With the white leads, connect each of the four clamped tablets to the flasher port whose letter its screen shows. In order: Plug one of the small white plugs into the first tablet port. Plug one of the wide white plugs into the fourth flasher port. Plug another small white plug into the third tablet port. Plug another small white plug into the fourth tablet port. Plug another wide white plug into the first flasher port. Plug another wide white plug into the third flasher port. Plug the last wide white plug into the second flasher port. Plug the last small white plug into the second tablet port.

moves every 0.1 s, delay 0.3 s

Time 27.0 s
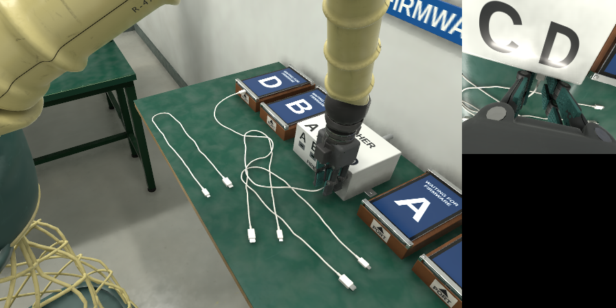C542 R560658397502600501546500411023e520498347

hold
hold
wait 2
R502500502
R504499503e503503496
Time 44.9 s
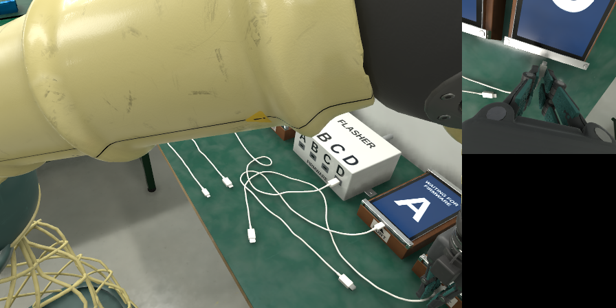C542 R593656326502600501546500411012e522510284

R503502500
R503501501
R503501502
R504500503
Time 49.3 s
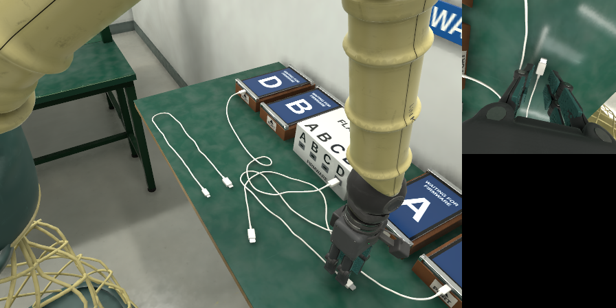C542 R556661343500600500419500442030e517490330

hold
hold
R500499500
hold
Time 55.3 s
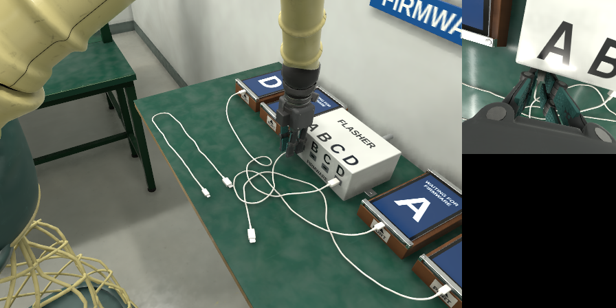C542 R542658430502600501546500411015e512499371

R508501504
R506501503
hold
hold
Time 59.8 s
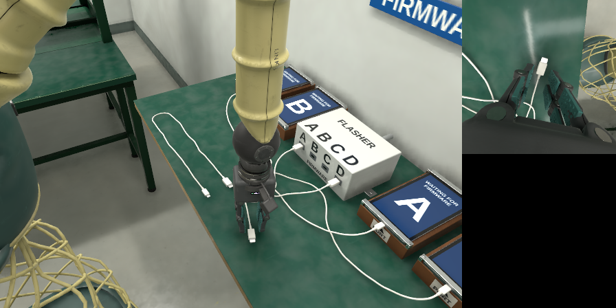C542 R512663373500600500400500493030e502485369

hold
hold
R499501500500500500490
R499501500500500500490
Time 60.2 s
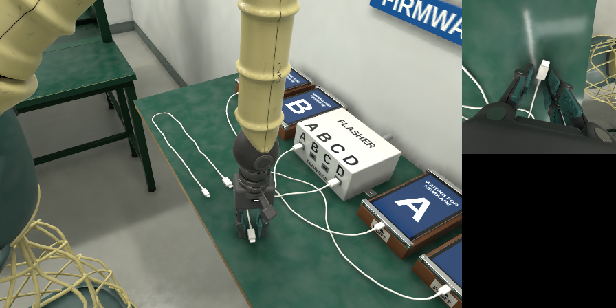C542 R512668373500600500400500493030e506490370

R499501500500500500490
R500501501500500500479
hold
hold
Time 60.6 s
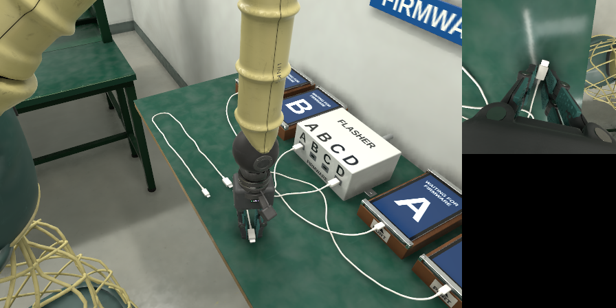C542 R512668373500600500400500493020e506490370

hold
hold
R501488501500496500500
R503475503500489500500
R507469508500479500500
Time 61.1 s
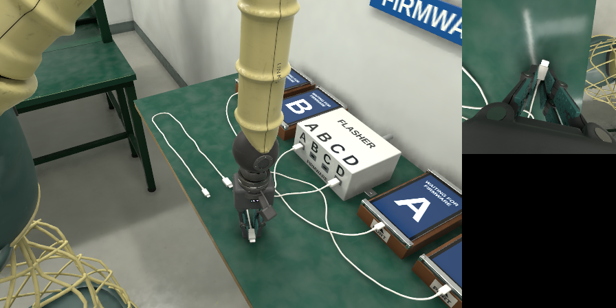C542 R512668373500600500400500493015e506490370

R513471514499469500500
R518479519499463500500e488485497
R520488521499462500500e497493494
R520494521500462500500e503500494
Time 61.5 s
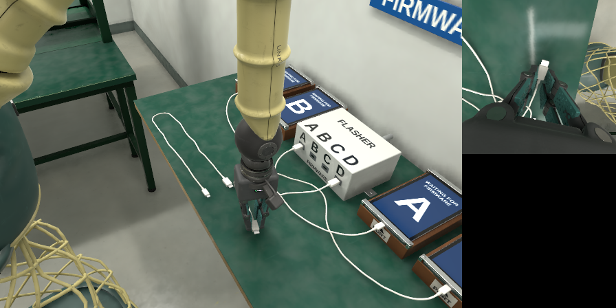C542 R513659374500600500403500477015e500482368

R520496521500462499500e506503494
R519498521500462499500e509505492
R518501521500462499500e511508491
R519502520500462499500e514510489
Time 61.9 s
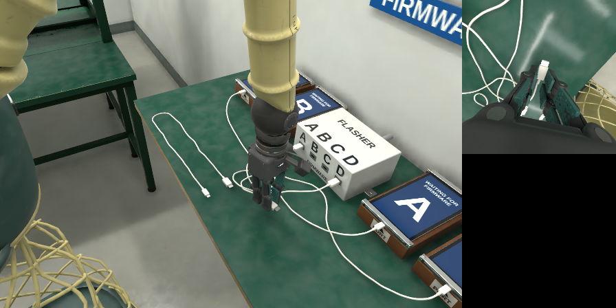C542 R521653383500600499430500429015e498478367

R520503521501462500500e517512486
R522503522501462500500e520515483
R525504523500463499500e523519481
R530507524500467499500e525524482
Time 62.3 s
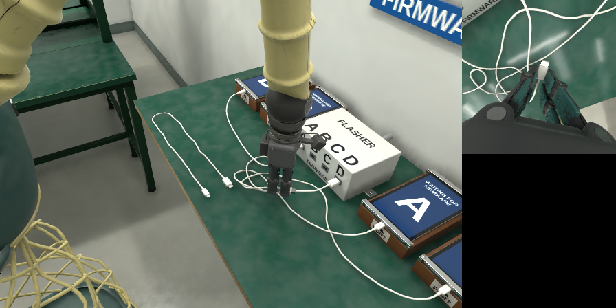C542 R530653391502600499480500402015e502482363

R532510524501474499500
R528510519501485500500
R521507514
R512503508501499499500
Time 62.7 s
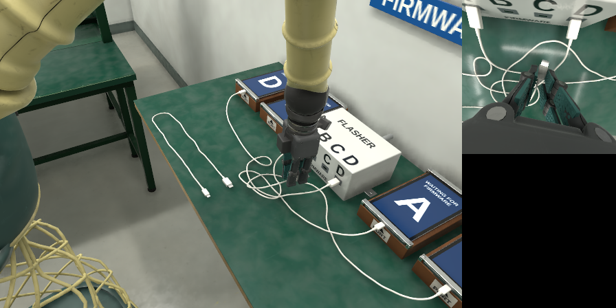C542 R541655401502600500533500406015e512490355

R504500503
hold
R500498499
hold
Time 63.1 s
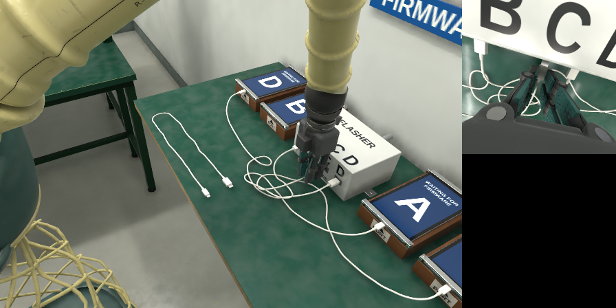C542 R551659407502600501546500411015e518498353

hold
hold
R501499502
R504499502
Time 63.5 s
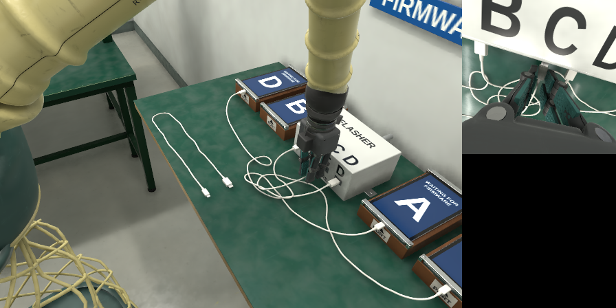C542 R551658407502600502546500411015e518497352

R505500502
R505500503
R506500504
R507501504
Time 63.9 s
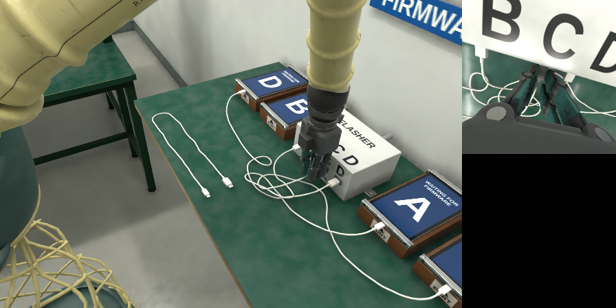C542 R552658407502600502546500411015e518498352

R508501504
R509501505
hold
R506501503
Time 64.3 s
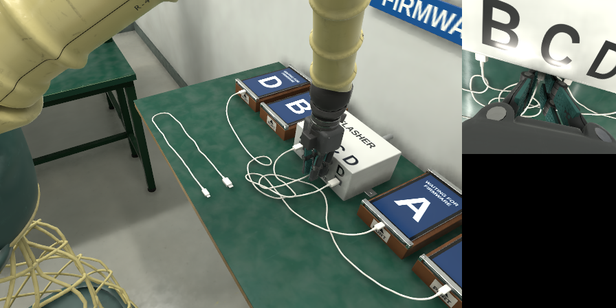C542 R554658408502600501546500411015e519499352

hold
hold
R502501501
R499501499
R498500498
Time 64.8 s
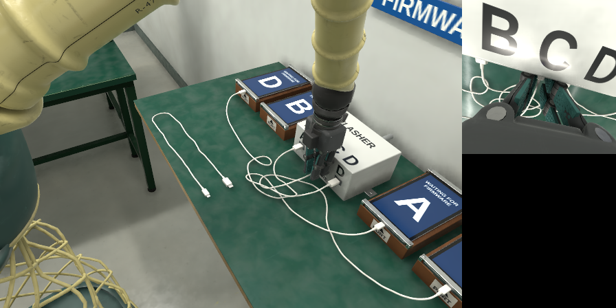C542 R554658408501600501546500411015e519500351

hold
hold
R499499500500500500500
hold
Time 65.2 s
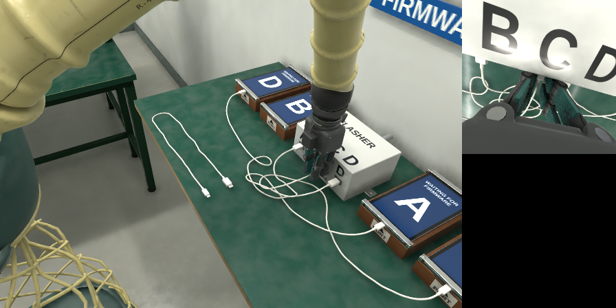C542 R554658408503600502546501411015e519499352

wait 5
R499499500
R499499500500500500515
hold
hold
R500500500
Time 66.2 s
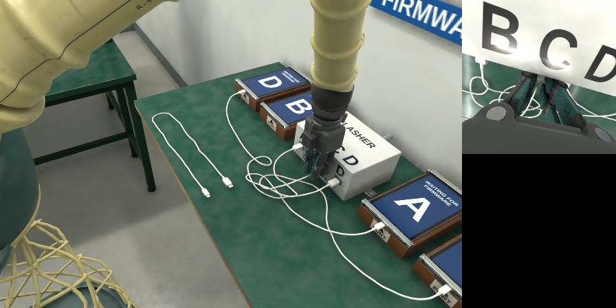C542 R554658408502600502546501411015e519499352

R499497499
R493484496499500500500
R483471493499504500500
R464472492500516500500
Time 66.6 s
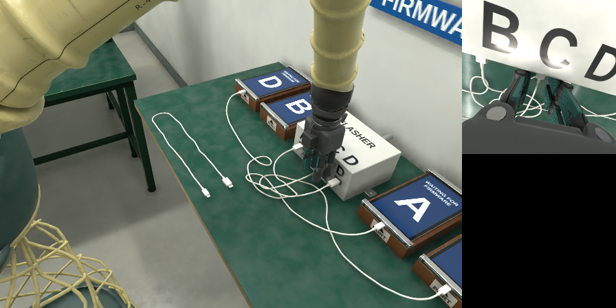C542 R554658408502600502546501411030e519499352

R448480494500528501500
R444492500499536501500
R448500506499539501500e463481545
R452504508499540501500e466488543
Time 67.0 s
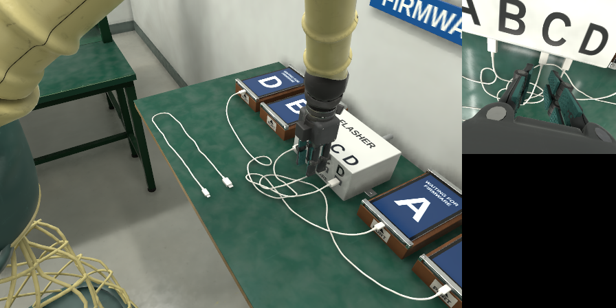C542 R547649406503600502537501407030e512488352

R454504508500540502500e467491541
R455504509501540502500e467493539
R453506510500540501500e468496537
R451513510500539501500
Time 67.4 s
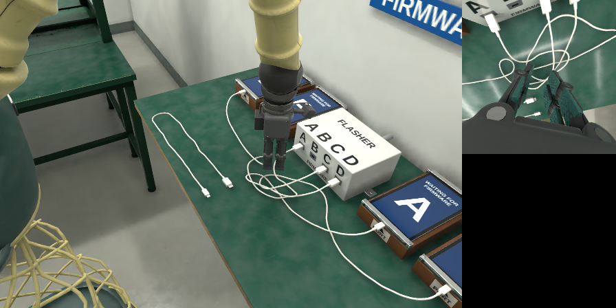C542 R524647408502600500482500402030e495478371

R453520509501536501500
R469526506501525501500
R485526503500513501500
R496517501500505501500
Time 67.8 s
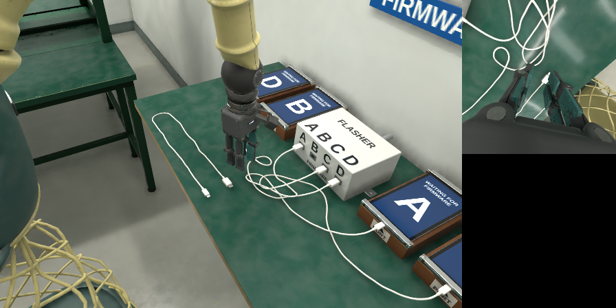C542 R504651412501600500430500429030e481477389

R500506499
hold
R499499499500500500500
R500500500
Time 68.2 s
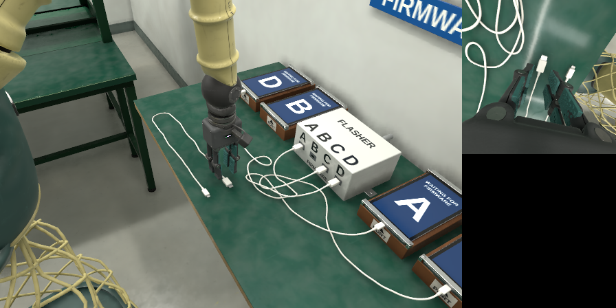C542 R496661414500600500414500449030e480484398

hold
hold
R500501500
R501509499
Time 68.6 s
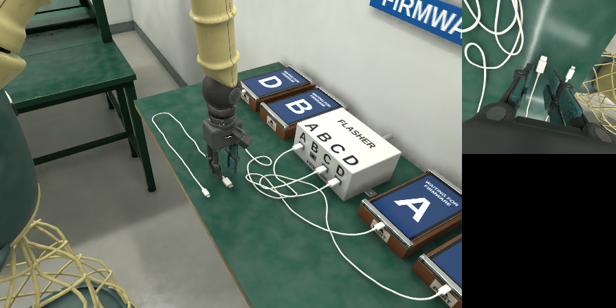C542 R496661413500600500414500449030e480484398

R502516498
R502517499
R501512500
R499506499
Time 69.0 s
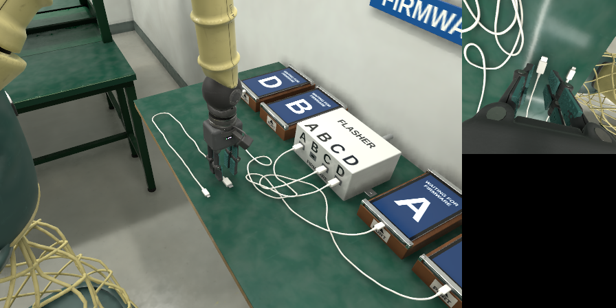C542 R496662413500600500414500449030e481486399

hold
hold
R500500500500500499470
hold
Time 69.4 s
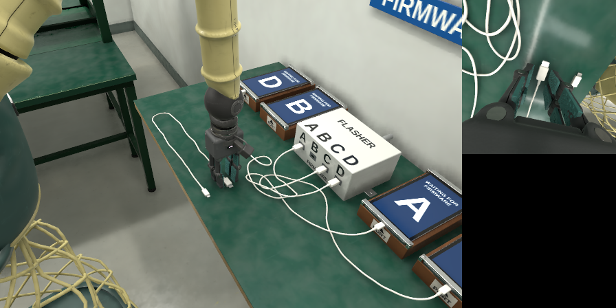C542 R496668413500600500414500449030e484491401

R500500500500500500500
hold
hold
hold
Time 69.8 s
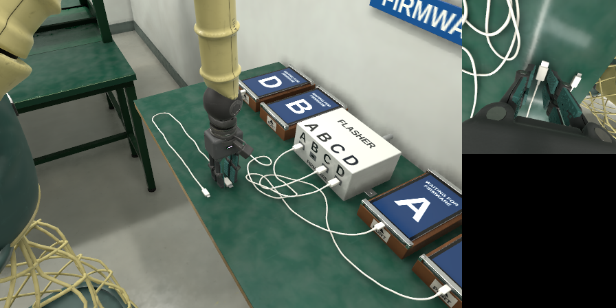C542 R496667413500600500414500449016e484491401

R502486500500495500500
R506471500500489500500
R518465500500478500500
R530470500500467500500
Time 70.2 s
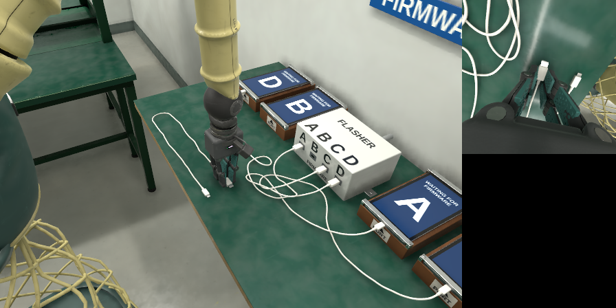C542 R496667413500600500414500449015e484491401

R538481500499461500500
R539492499499460499500e525500470
R538497499500460499500
R538499499500459499500
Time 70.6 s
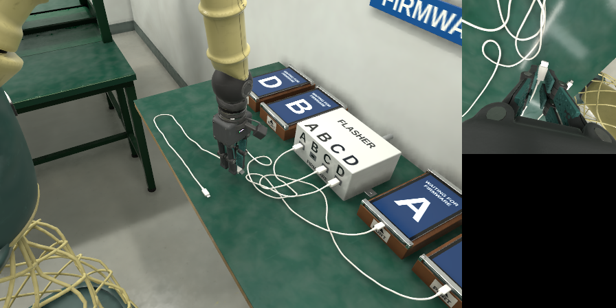C542 R503655413500600500435500424015e484481390

R539502501500460499500
R540505504500460499500
R544508509500464499500
R545510512501471499500
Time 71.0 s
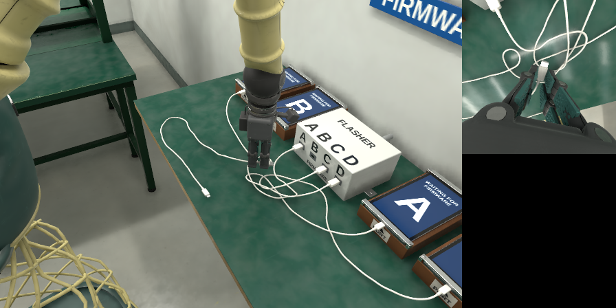C542 R520652412501600500490500401015e496482376

R536509513501483499500e525525484
R525508512e514518495
R512504509e506510502
R503500505e501503502
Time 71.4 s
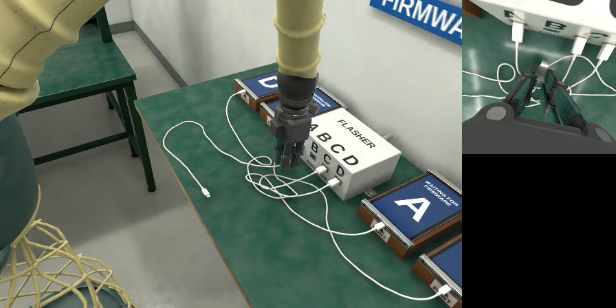C542 R539656415501600501541500409015e511493363

R500499502
hold
hold
hold
